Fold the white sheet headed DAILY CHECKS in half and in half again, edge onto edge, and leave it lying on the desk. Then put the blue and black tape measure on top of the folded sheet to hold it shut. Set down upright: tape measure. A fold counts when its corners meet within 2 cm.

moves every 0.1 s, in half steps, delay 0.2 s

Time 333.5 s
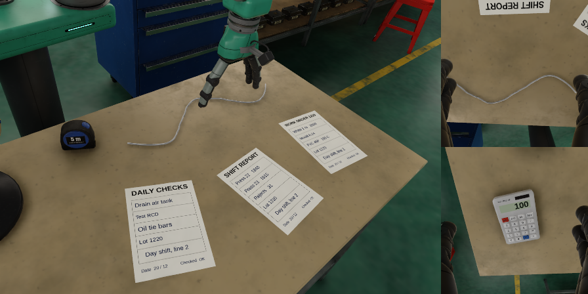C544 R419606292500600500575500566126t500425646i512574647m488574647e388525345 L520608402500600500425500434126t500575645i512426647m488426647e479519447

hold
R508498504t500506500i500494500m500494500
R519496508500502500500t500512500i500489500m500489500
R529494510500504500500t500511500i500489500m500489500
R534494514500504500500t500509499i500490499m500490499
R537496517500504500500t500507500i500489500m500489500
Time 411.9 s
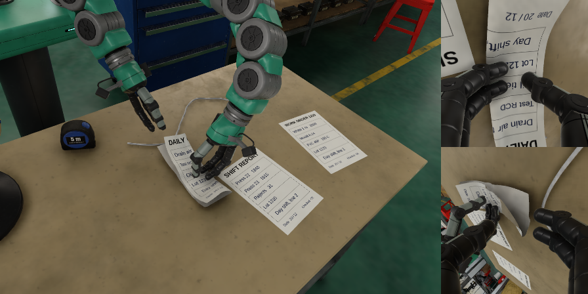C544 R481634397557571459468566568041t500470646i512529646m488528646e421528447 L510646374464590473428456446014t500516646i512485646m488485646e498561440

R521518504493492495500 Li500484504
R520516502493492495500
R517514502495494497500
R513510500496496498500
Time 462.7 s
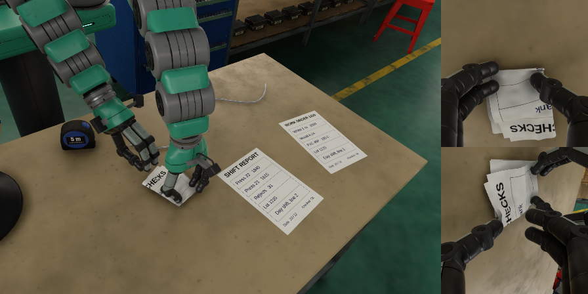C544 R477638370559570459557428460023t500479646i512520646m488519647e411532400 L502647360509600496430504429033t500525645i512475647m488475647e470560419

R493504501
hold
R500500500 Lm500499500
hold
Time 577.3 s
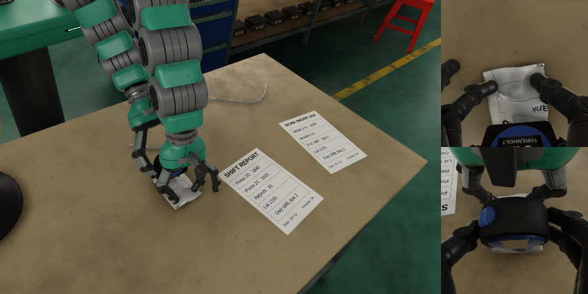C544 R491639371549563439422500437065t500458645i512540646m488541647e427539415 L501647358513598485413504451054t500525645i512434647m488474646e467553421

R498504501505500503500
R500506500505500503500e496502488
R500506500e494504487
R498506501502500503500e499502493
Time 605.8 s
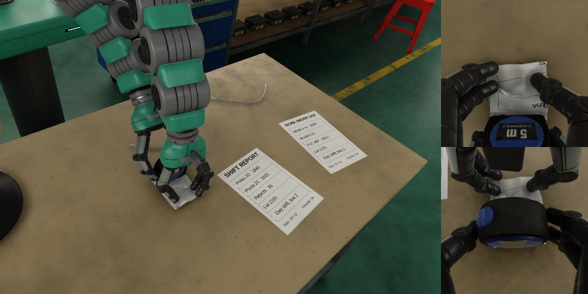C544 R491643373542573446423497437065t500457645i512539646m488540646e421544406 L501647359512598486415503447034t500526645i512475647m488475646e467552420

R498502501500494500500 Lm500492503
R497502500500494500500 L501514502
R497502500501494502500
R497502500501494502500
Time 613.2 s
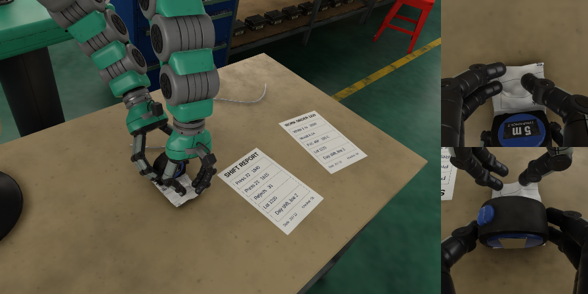C544 R490643373551561439426495433065t500457645i512539646m488540646e419550405 L503643359508598479414496449022t500519644i512481646m488478646e469548423

L503502500495502504500
L502502499495502504500
L502500499
L502500499498500501500
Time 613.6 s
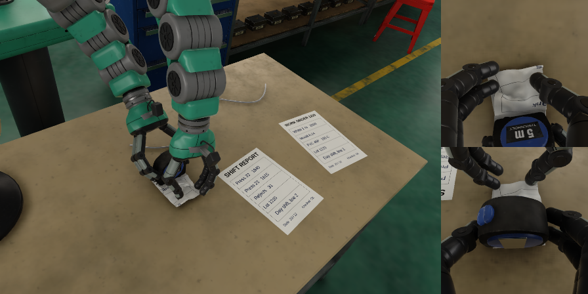C544 R490643373551561439426495433065t500457645i512539646m488540646e419550405 L504643359505597475414492450033t500525645i512476647m488475647e471548425

hold
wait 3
L499502498
L499504498
L497506500499500498500
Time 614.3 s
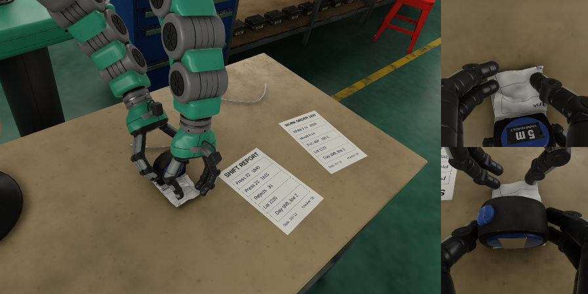C544 R490643373551561439426495433065t500457645i512539646m488540646e419550405 L504643358504596473413490451033t500525645i512475647m488475647e472548426

L497506500
L496504498
L498502497
L496502498
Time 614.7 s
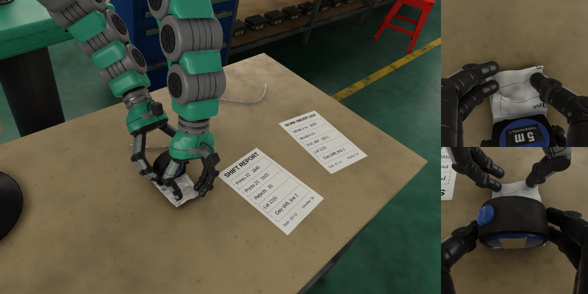C544 R490643373551561439426495433065t500457645i512539646m488540646e419550405 L503644358504596473413490451033t500525645i512475647m488475647e472548426

L496500501
L495500504501498502500
L494500505
L494500505503498500500
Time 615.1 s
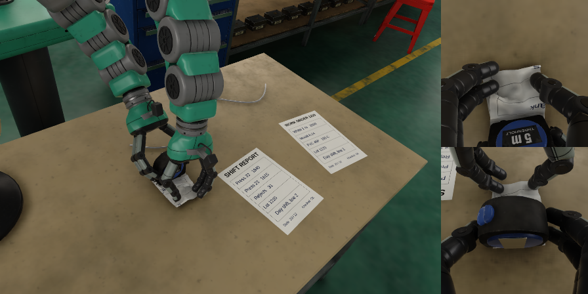C544 R490643373551561439426495433065t500457645i512539646m488540646e419550405 L502645358504596473413490451033t500525645i512475647m488475647e471548426

L494498505503498500500
L494500502
L494500502501498502500
L495500504
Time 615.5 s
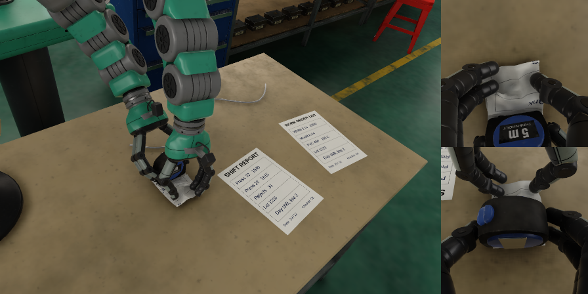C544 R490643373551561439426495433065t500457645i512539646m488540646e419550405 L501645359504597475414490449033t500525645i512475647m488475647e470547425

L497500505
L497500505501500502500m500502499
L497500505
L497500502501498502500
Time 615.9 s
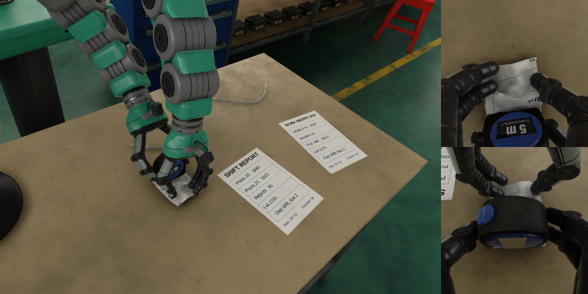C544 R490643373551561439426495433065t500457645i512539646m488540646e419550405 L500645360504597475415490449034t500525645i512475647m488474647e469547426

L497500502
Lm500502500
hold
Lm500503500
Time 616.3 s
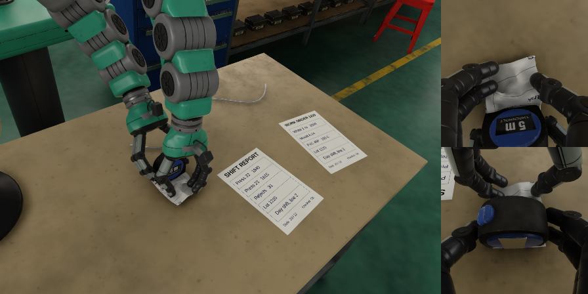C544 R490643373551561439426495433065t500457645i512539646m488540646e419550406 L499644361503597476415490448034t500526645i512475647m488474646e469546426

hold
L502502499
L506502495500502497500
L508500494
L508500491499502496500
L508500491501502494500
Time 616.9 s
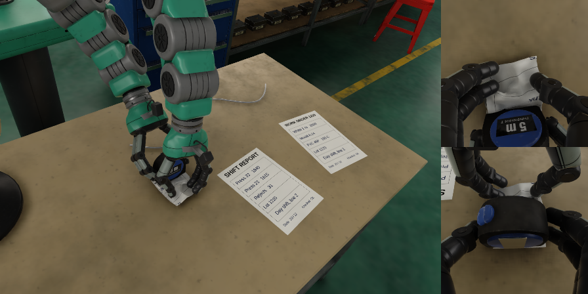C544 R490643373551561439426495433065t500457645i512539646m488540646e419550406 L500645361503597476415490448033t500526645i512475647m488476647e469547425

L507500492502504493500m500499500
L507500492502504493500
L505500493503504495500
L502502496503504495500m500499500
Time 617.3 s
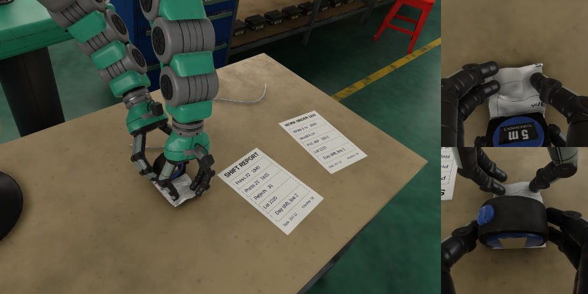C544 R490643373551561439426495433065t500457645i512539646m488540646e419550405 L502645359507597477413494450032t500526645i512475647m488477647e469548424

L500502497503502495500
L499502498505502493500
L499500498505502493500
L500498497505502496500
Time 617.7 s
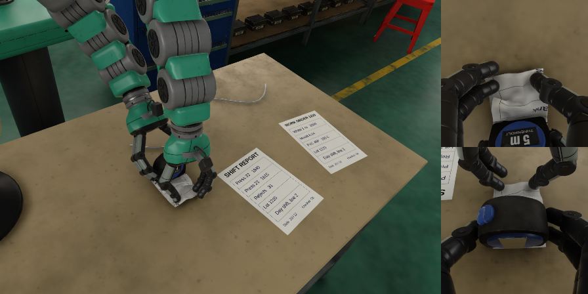C544 R490643373551561439426495433065t500457645i512539646m488540646e419550405 L503644358510597479412499452033t500526645i512475647m488476647e468549423

L502498499503502498500
L502498499
hold
hold
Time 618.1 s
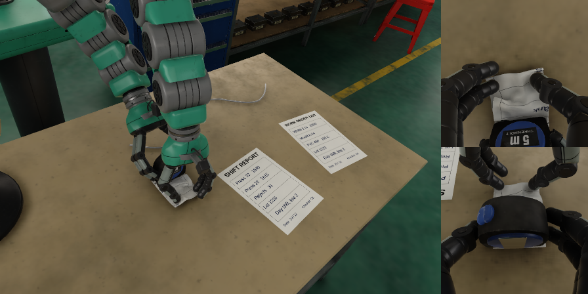C544 R490643373551561439426495433065t500457645i512539646m488540646e419550405 L502645357513597482411503454033t500526645i512475647m488475647e467550421

hold
L502504499
L500510500
L500516500502498499500
L500518500
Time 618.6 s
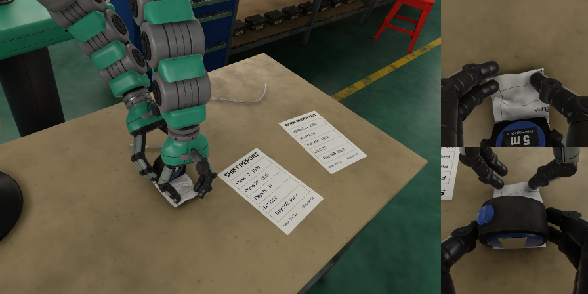C544 R490643373551561439426495433065t500457645i512539646m488540646e419550405 L503644357514597482411504454033t500526645i512475647m488475647e467550421

L500518500
L500520500
L500516500t500501501
hold
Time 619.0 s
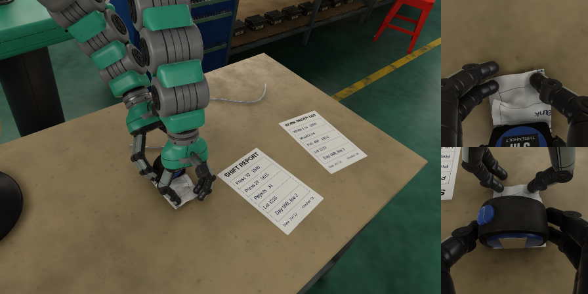C544 R490643373551561439426495433065t500457645i512539646m488540646e419550405 L503647357514597482412504453033t500525645i512475647m488475646e467552421

L501514502
Lm500500502
hold
L500514500
Lt500501502
hold
Lt500502501
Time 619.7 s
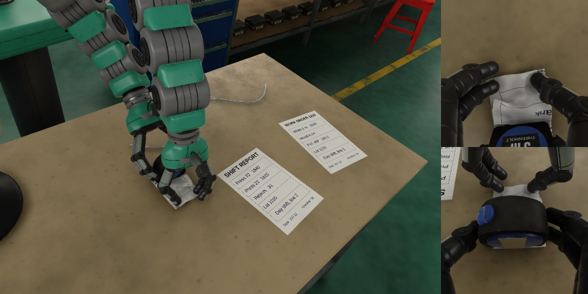C544 R490643373551561439426495433065t500457645i512539646m488540646e419550405 L503647357514597483412504453033t500526645i512475647m488476646e467552421

hold
Lm500499501
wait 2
R502496499
R502490499
R500486497499500498500 L500514500m500498501
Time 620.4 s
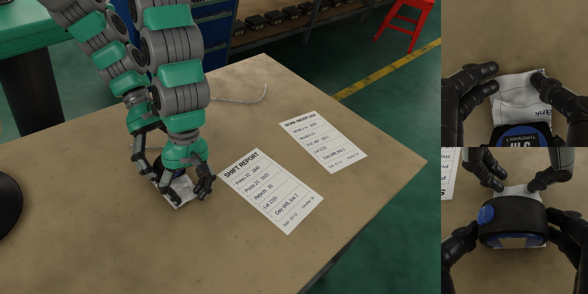C544 R490643374551561439426495433065t500457645i512539646m488540646e419550406 L503646357514597483412504453033t500526646i512475647m488476647e467552421

R499482498
R496480501
R493478501
R491478502502502499500
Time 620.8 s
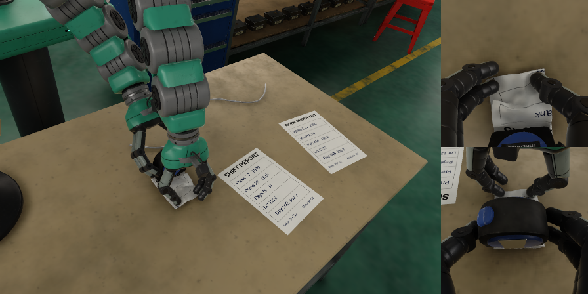C544 R490640373551560439426496433065t500457645i512539646m488540646e418548405 L503646357514597483412504453033t500526646i512475647m488476647e467552421

R488476504 Lt500503501
R484482505503502500500
R484490505504502502500
R482496507504502502500 Lm500497502
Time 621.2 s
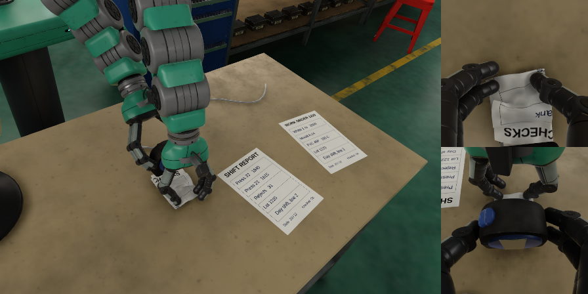C544 R488636374551561439425497434064t500457645i512538646m488540646e415544405 L503646357514597483412504453033t500526646i512475647m488476646e467552421

R479498506
R477500506503500500500
R477500506504502502500
R478500505504502502500
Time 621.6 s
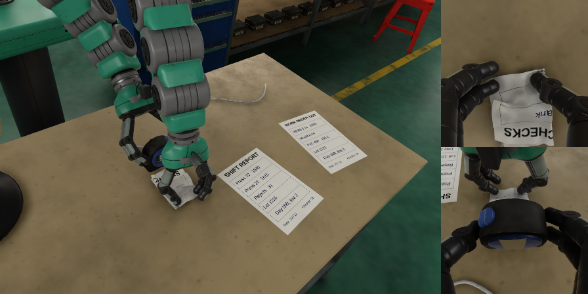C544 R483634376550562440425497434064t500457645i512538646m488540646e411542403 L503646357514597483412504453033t500526646i512475647m488476647e467552421

R477500503 Lm500496501
R477500503503500500500
R481498505504500502500
R484498502
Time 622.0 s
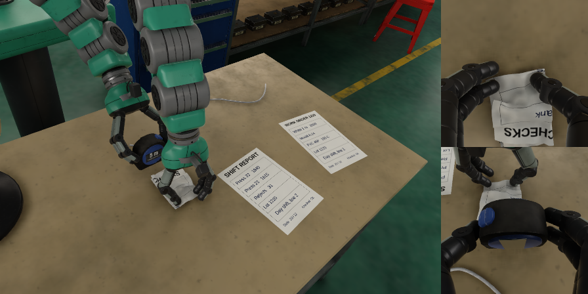C544 R478635377549564441424498435064t500458645i512538646m488540646e407542401 L503646357514597483412505453033t500526645i512475647m488476647e467552421

R487498500
R492500499
R499498498500502500500
hold
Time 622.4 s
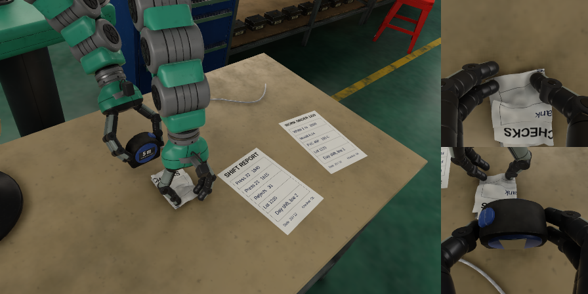C544 R475635377549565442424499435064t500458645i512538646m488540646e404541400 L503646357514597483412504453033t500526645i512475647m488475646e467552421

R500498500 Lt500504501m500496502
R499498498
R490500490501500502500
R481500479503500500500
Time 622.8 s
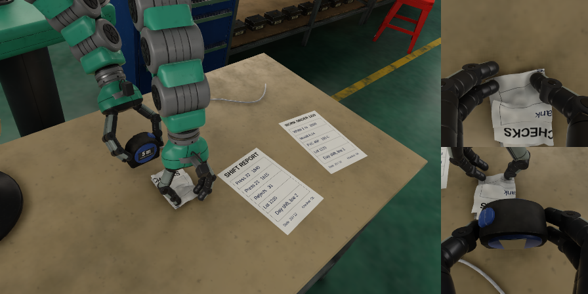C544 R475635377548565442424499436064t500458645i512538646m488540646e404541400 L503646357514597482412504453033t500526645i512475647m488475646e467552421

R475502472503502500500
R471504470504502502500 Lm500495502
R468508469505502503500
R469512468
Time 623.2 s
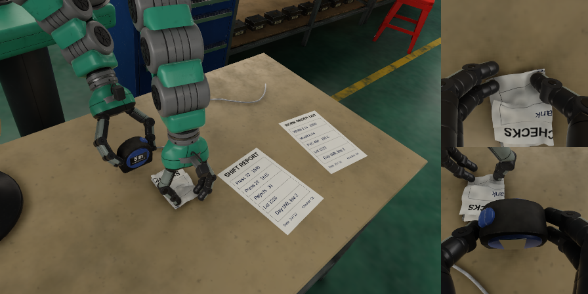C544 R471635374548566442423499436064t500458645i512538646m488540646e401541396 L503646357514597483412504453033t500526645i512475647m488476646e467552421

R472518471504500502500
R477520475
R484520480502500503500
R488518484
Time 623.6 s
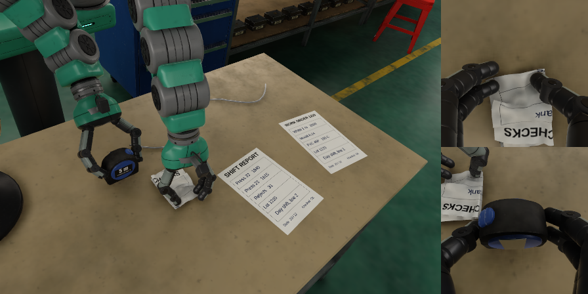C544 R464638366546569444423500437064t500458645i512538646m488540646e395542390 L503646357514597483412505453033t500526645i512475647m488476646e467552421

R493510491 Lm500494502
hold
R500500500
hold
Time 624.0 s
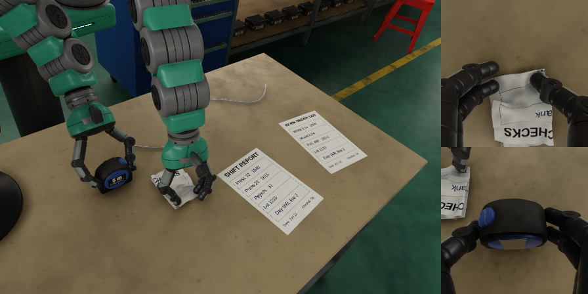C544 R462641363545570444423500437064t500458645i512538646m488540646e393544387 L503646357514597483412505453033t500526645i512475647m488476646e467552421

hold
R498502501
R498504501
R500504500
R500504500
R500506500
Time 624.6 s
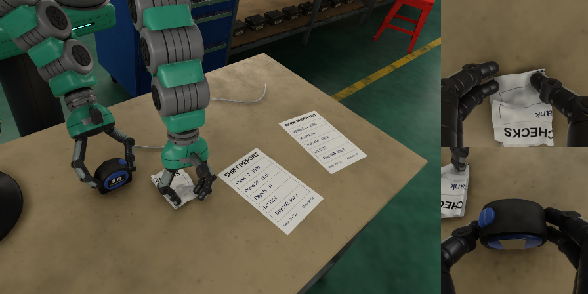C544 R462642364545570444423500437064t500458645i512538646m488540646e393544386 L503646357514597483412505453033t500526645i512475647m488476646e467552421

R500508500
R500498500
Lt500504502
R502500499 Lm500493503
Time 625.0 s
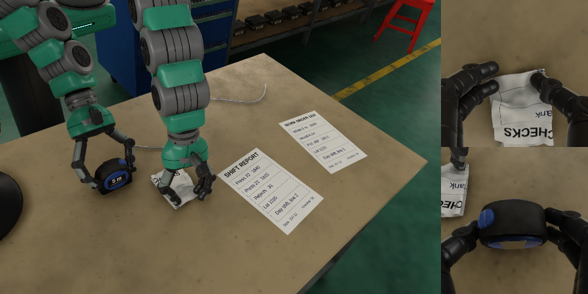C544 R462642364545569444423500437064t500457645i512537646m488540646e394545386 L503646357514597483412505453033t500526645i512475647m488476646e467552421

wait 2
Lm500493502
R502502499t500521497i500484497m500483497
Rt500505500i500496500m500496500 Lt500505501
R500502500t500499500i500501500m500501500
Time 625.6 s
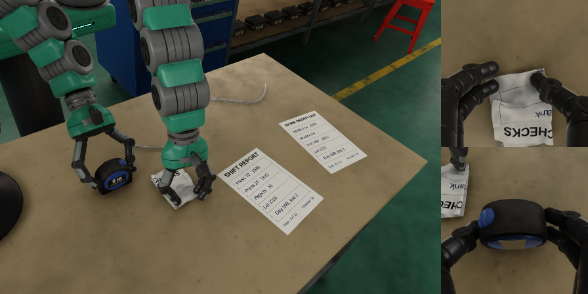C544 R462642363545570444423500437064t500457645i512537646m488540646e394545387 L503646357514597483412505453033t500526646i512475647m488475647e467552421

Rt500499500i500501500m500501500
Rt500499500i500502500m500502500
Rt500498500i500502500m500502500 Lt500505501
Rt500494500i500509500m500507500
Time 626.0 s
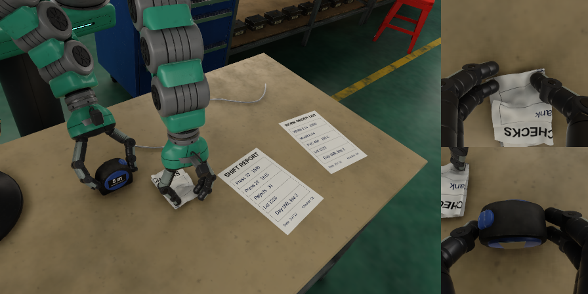C544 R462642363545570444423500437067t500455645i512539646m488541647e394545386 L503646357514597483412505453033t500526646i512475647m488475647e467552421

Rt500487500i500514500m500512500
Rt500489500i500514500m500512500
Rt500494500 Lt500505501m500492502
Lm500492501
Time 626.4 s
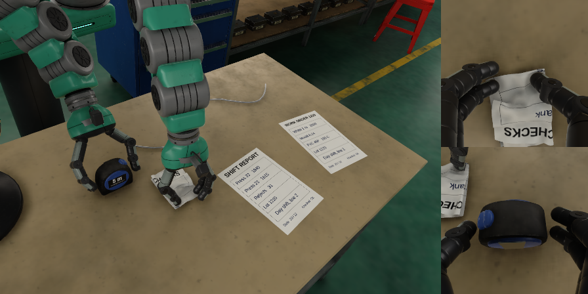C544 R462642363545570444423500437087t500446645i512550647m488550647e394545386 L503646357514597483412505453033t500526646i512475647m488476647e467552421

hold
Lt500505501
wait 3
R497500502 Lm500493502
R490496510
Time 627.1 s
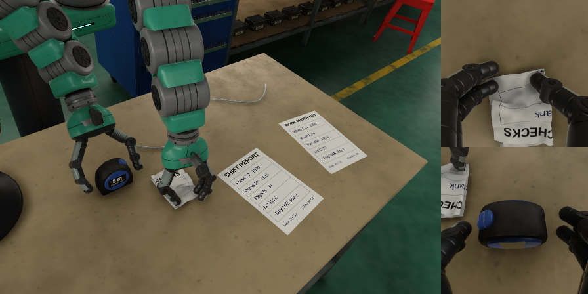C544 R462642363545570444423500437095t500443645i512556646m488555647e394545386 L503647357514597483412504453034t500526645i512475647m488475646e467552421

R484490518
R479486525
R477482529 Lm500494503
R478480533
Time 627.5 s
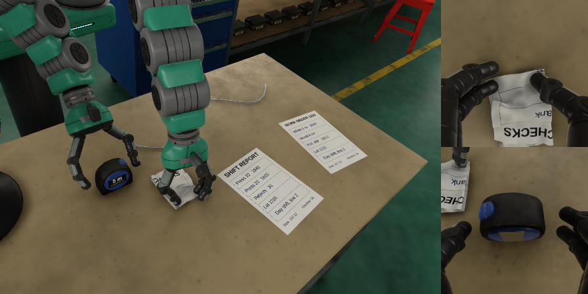C544 R460641366545570444423500437095t500443645i512556646m488555647e392544387 L503647357514597483412504453034t500526645i512475647m488475646e467552421

R482480532
R486484524 Lt500505502
R489488519
hold
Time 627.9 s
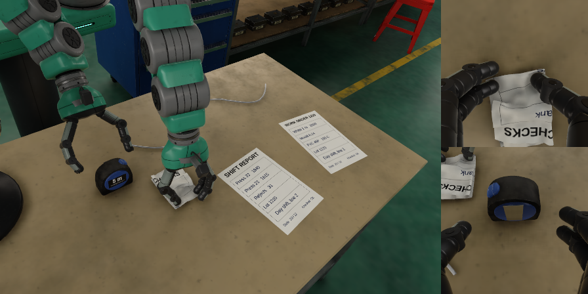C544 R455637372546569444423500437095t500443645i512556646m488555647e388542389 L503646357514597483412505453034t500526645i512475647m488475646e467552421

R498498504
Lm500493502
hold
R501500502t500506500i500496500m500496500
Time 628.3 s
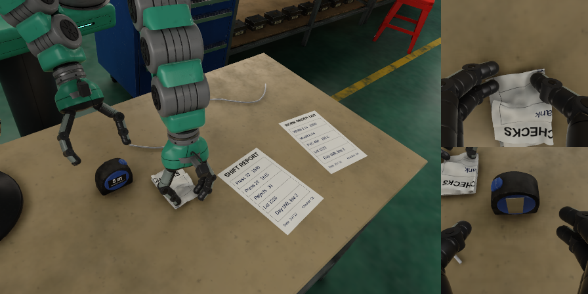C544 R454635375545570444423500437095t500443645i512556646m488555647e387541390 L503646357514597483412505453034t500526646i512475647m488475647e467552421

R504500505497494502500t500512500i500490500m500491500
R508498507494490505500t500513500i500488500m500488500
R509496508491488507500t500508500i500488500m500488500
R510494510488486507500t500504500i500488500m500488500 Lt500504501
R512494511488482507500t500503500i500488500m500488500
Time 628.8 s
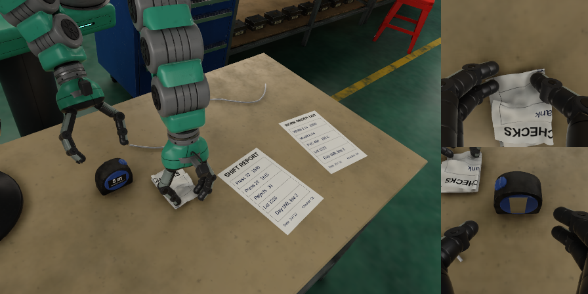C544 R455635376546569444425497434078t500453645i512548646m488548647e388540391 L503646357514597483412505453034t500526646i512475647m488475647e467552421

R513496510487480510500t500505500i500488500m500488500
R514498512487480510500t500508500i500488500m500488500
R514496512486480511500t500512500i500488500m500488500
R514496512484478512500t500512500i500488500m500488500
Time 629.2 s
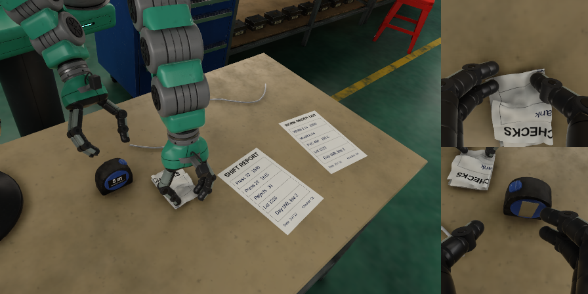C544 R457634378549567444434486426058t500458645i512534647m488534647e392537395 L503646357514597483412505453034t500526646i512475647m488475647e467552421

R516496510484476512500t500512500i500488500m500488500
R519498511484476512500t500512500i500490500m500493500
R519500511483474514500t500512500i500495500m500494500
R519500511483472514500t500502500m500498500
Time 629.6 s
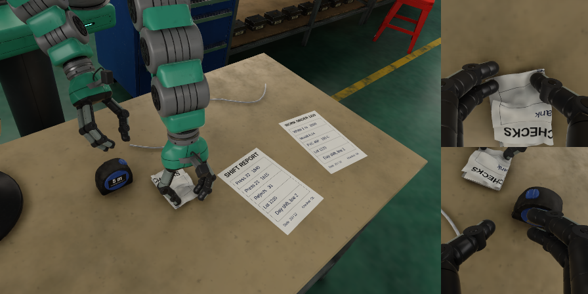C544 R460633380552565445449472419031t500472646i512520647m488520647e397533400 L503646357514597483412505453034t500526645i512475647m488475647e467552421

R517500509483472514500t500506498i500493498m500492498
R520502509481472515500t500504500i500498500m500498500
R522504508482472517500
R525504506484472515500
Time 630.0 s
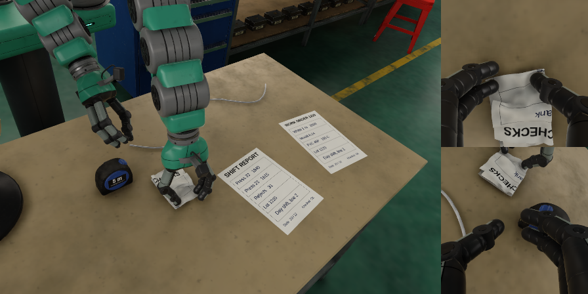C544 R464633383556564448469457415016t500481645i512514646m488514647e403531407 L503646357514597483412505453034t500526645i512475647m488475647e467552421

R527504502484472515500i500501500
R527506502484470515500t500501500
R527506499484472515500
R529504498483472514500t500501500
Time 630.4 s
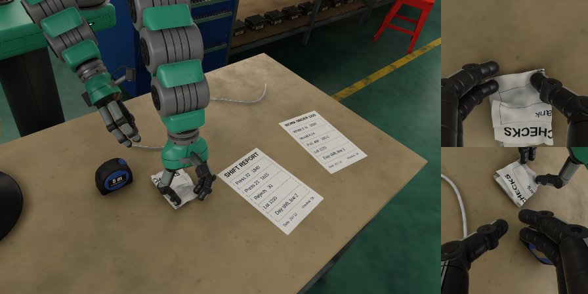C544 R470634384559564452493444417011t500485646i512512646m488513647e409529413 L503646357514597483412505453034t500526645i512475647m488475647e467552421

R528506500484472515500
R529506498484472515500
R529506495483474514500
R529508495484474512500
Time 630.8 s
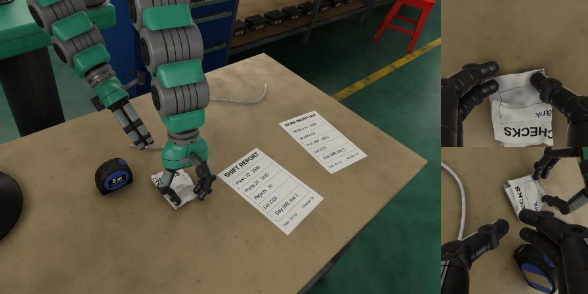C544 R476635384562566457517435426010t500486646i512513646m488513647e414529417 L503646357514597483412505453034t500526645i512475647m488475647e467552421

R529508495486476514500
R529506492486478514500 Lt500503501
R531506491486480514500
R534504488486482511500
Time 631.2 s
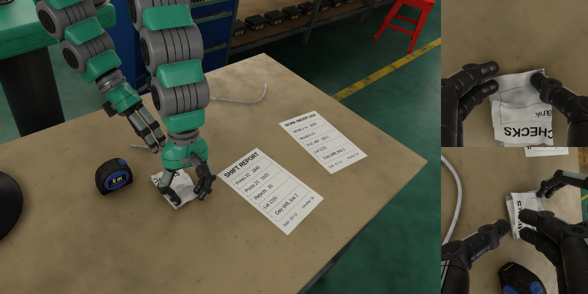C544 R482637383563567461537430439010t500486646i512513646m488513647e419531420 L503646357514597483412505453034t500526645i512475647m488475647e467552421

R531506488486484511500 Lt500503500m500494501
R527508489489486512500
R525506490489486509500
R521506491491488507500 Lm500494502
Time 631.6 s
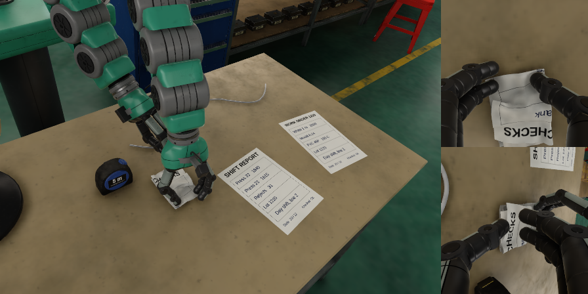C544 R489638381561569462551429452010t500486646i512513646m488513647e424533422 L503646357514597483412505453033t500526645i512475647m488475647e466552421

R515508493495490507500
R509504495497494502500
Lt500503502
L498514501
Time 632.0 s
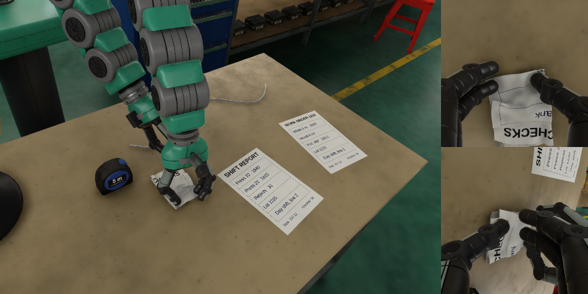C544 R493639379560570463559429461010t500486646i512513646m488513647e428535422 L503647357514597483412505453034t500526645i512475647m488475646e467552421

hold
Lm500495503
hold
hold
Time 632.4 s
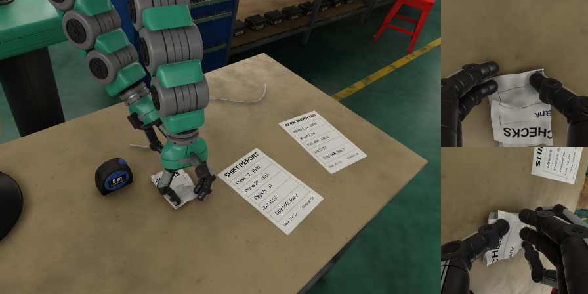C544 R494640379561570463560429463010t500486646i512513646m488513647e428535422 L503646357514597482412505453033t500525645i512475647m488474646e466552421

Re498498491 Lt500504501
Lm500495502
Re496496485
R503500498501500502500
R505500496502500503500
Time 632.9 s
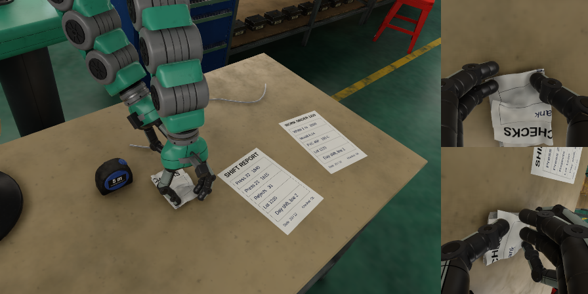C544 R494640378561570463560429463010t500486646i512513646m488513647e427535421 L503646357515597483412505453033t500526645i512475647m488475647e466552421

R508500494
R511500491501498504500
R511502491 Lm500496502
R511504491504498505500
